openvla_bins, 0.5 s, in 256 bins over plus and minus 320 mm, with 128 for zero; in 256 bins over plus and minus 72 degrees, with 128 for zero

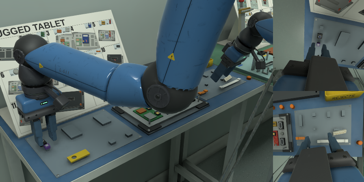R 298 -58 1074, -36 65 66, 69 -29 66, 63. L -226 114 756, 0 89 45, 78 -28 56, 25. Base. Camera 487, 0 -89 -45

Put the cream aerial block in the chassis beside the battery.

133 126 132 132 126 130 170 128 128 128 128 128 128 67 128 128 128
